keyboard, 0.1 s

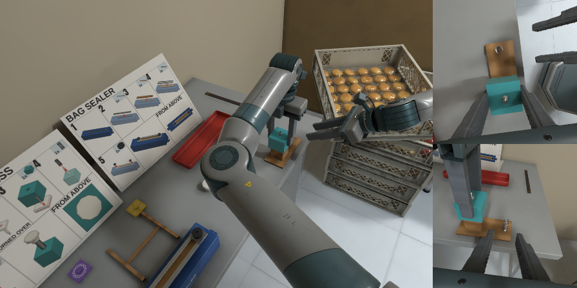R 244 695 681, -65 60 46, 58 0 82, 43. L 131 689 659, 0 100 0, 81 0 -58, 56. Camera 782, -8 72 69, 99 11 0

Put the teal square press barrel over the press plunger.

L> f1 x6
